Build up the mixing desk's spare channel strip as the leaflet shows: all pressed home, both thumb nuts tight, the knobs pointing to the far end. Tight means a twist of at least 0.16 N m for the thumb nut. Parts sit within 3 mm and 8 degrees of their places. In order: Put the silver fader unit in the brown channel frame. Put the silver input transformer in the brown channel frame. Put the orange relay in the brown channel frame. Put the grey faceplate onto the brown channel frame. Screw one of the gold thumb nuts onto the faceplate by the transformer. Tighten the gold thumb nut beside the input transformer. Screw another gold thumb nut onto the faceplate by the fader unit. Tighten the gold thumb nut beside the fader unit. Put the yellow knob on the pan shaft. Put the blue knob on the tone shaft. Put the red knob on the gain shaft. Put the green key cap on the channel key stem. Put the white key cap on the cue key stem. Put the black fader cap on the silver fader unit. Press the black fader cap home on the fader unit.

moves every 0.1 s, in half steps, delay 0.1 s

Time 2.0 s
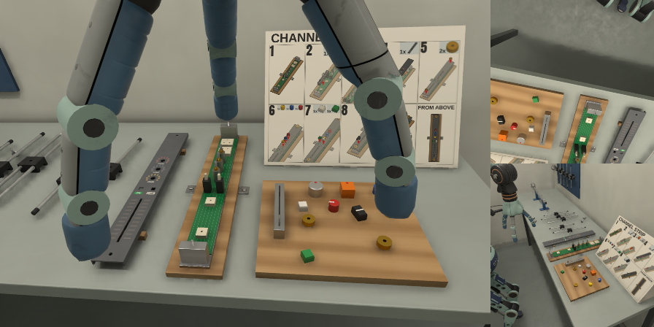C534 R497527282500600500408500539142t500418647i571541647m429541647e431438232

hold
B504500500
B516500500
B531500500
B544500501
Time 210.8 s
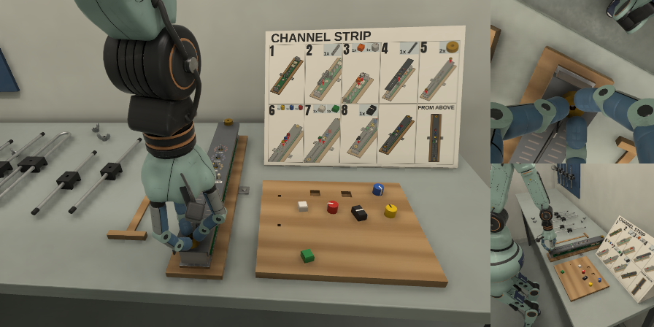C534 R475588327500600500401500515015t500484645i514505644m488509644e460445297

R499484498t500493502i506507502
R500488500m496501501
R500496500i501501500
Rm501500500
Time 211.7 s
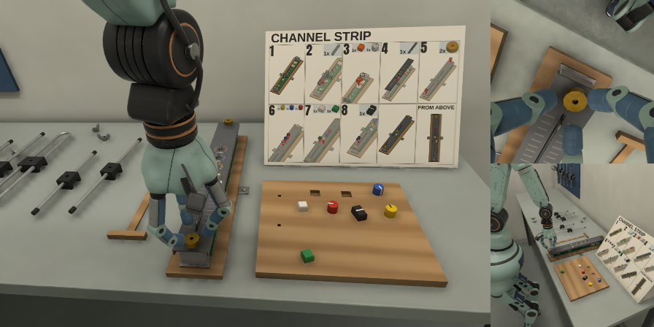C534 R478584327500600500401500515030t500477647i520512646m480512647e460444294

R568492515500498500500
R575498520
R579504522500498500500
R576506521500496500500
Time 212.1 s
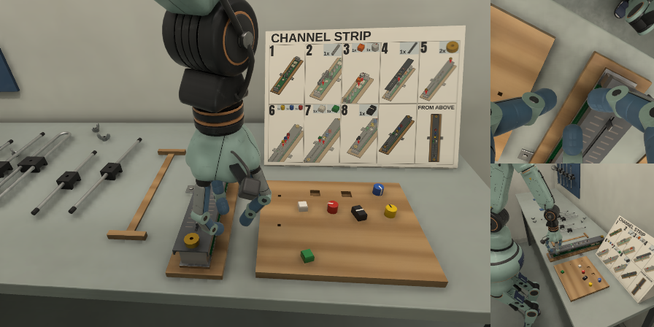C534 R491583331499600500401499514030t500477647i520512646m480512647e464445295

R575506522501496497500
R575506522501498497500
R576504521499498498500
R578504520499496498500
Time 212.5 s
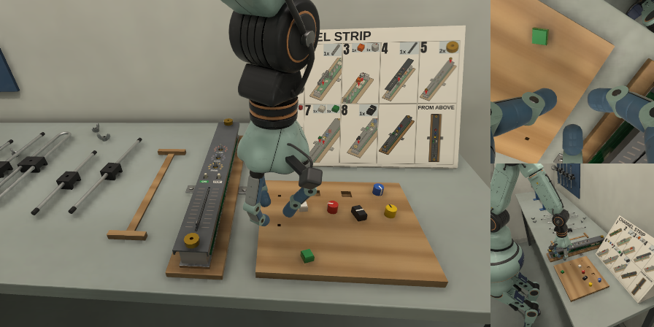C534 R508585335499600500401499512030t500477647i520512646m480512647e473449300

R580504519
R577504519502498499500
R573504519502496499500
R574504521
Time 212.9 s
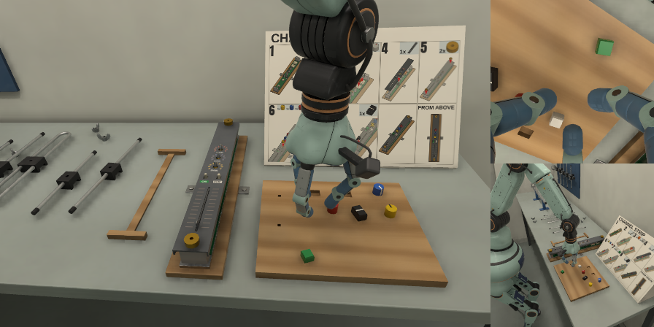C534 R525585340499600500400499510030t500477647i520512646m480512647e481455304

R573504519499496498500
R574502518
R575502520502498499500
R575506520502498499500
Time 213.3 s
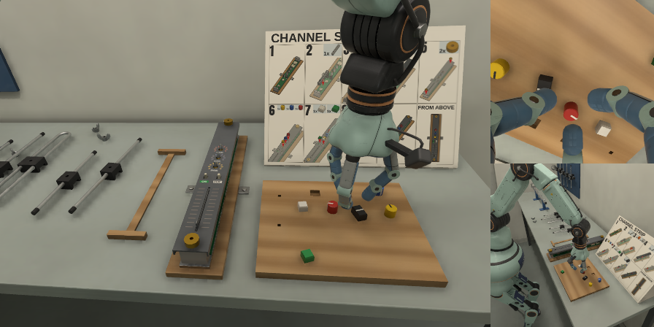C534 R543586345499600500400499507030t500477647i520512646m480512647e492463308

R573510519500496500500
R559518515
R545526511501500497500
R531524506
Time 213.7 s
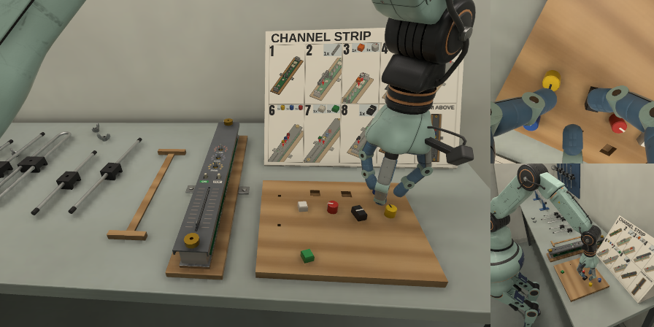C534 R556590348499600500400499505030t500477647i520512646m480512647e501472310

R522518502
hold
R503504501
hold
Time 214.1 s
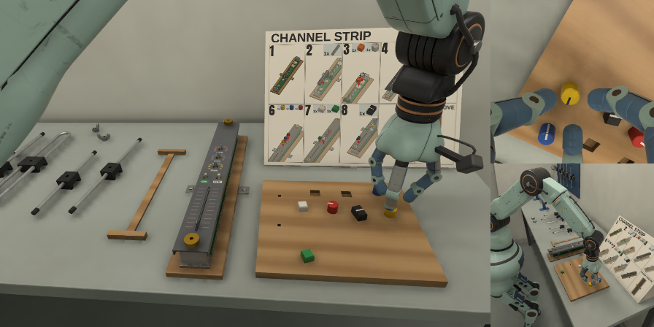C534 R559592349500600500400500505030t500477647i520512646m480512647e503475311

hold
R500504500
R500508500
R500514500
R501518502
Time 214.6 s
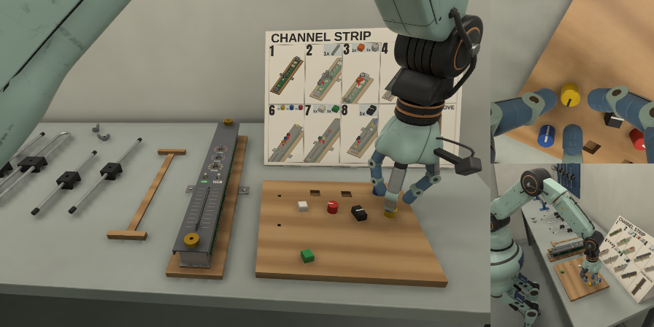C534 R559594348500600500400500505030t500477647i520512646m480512647e503476311

R501520502
R500520500
R500518500
R500514500
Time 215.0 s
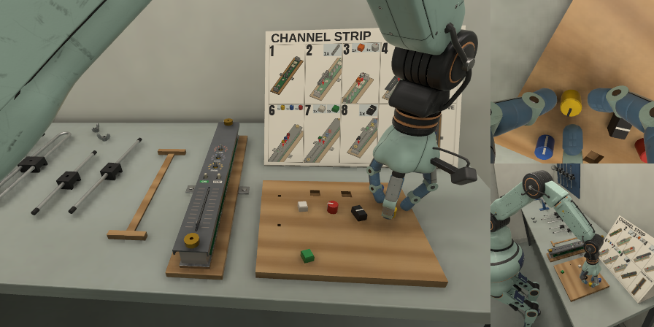C534 R559598349500600500400500505030t500477647i520512646m480512647e505478312

R500510500
R500506500
hold
hold
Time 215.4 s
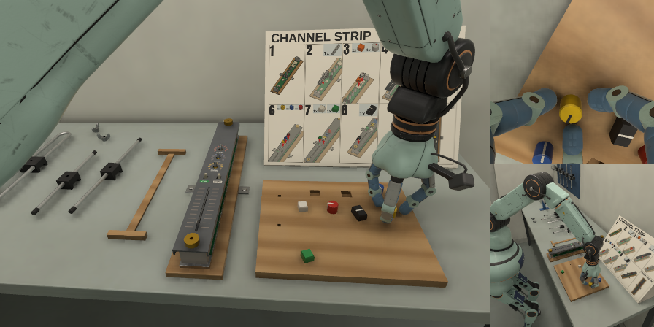C534 R559600349500600500400500505030t500477647i520512646m480512647e505479313

Rt500505500i496498500m505497500
hold
R503500501t500505500i496498500m505497500
Rt500505500i496497500m505497500
Rt500505500i496497500m505497500
